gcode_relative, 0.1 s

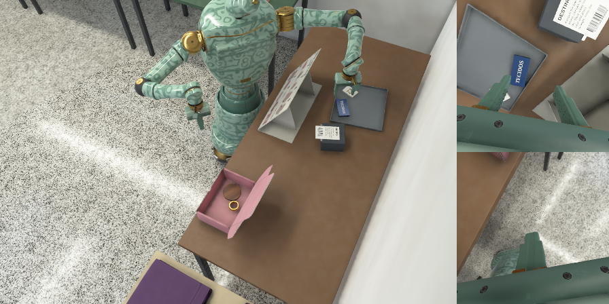R 446 -309 167, 26 -1 -97, 0 -100 1, 0. L 505 390 202, 0 0 -100, -26 -96 0, 70. Base. Camera 1563 -379 1715, -52 8 -85, 28 96 -7

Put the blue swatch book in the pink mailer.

M100 (base) -7.6 9.7 0.0
